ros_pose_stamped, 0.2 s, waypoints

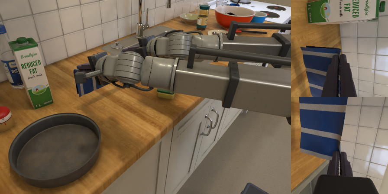R 791 232 1068, 92 -5 -38, 38 -2 92, 2. L 804 413 1069, 92 -6 -38, 38 -1 92, 2. Camera 282 734 1398, 51 -62 -59, -76 -65 3
right_pose: {position: {x: 0.7908, y: 0.2324, z: 1.0683}, orientation: {x: 0.605, y: 0.570, z: 0.381, w: 0.404}}
right_gripper: {position: 0.0021}
left_pose: {position: {x: 0.8038, y: 0.4130, z: 1.0687}, orientation: {x: 0.601, y: 0.573, z: 0.378, w: 0.409}}
left_gripper: {position: 0.0024}

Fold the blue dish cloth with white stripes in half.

right_pose: {position: {x: 0.7906, y: 0.2322, z: 1.0689}, orientation: {x: 0.606, y: 0.571, z: 0.379, w: 0.404}}
right_gripper: {position: 0.0000}
left_pose: {position: {x: 0.8038, y: 0.4138, z: 1.0669}, orientation: {x: 0.603, y: 0.575, z: 0.375, w: 0.407}}
left_gripper: {position: 0.0049}
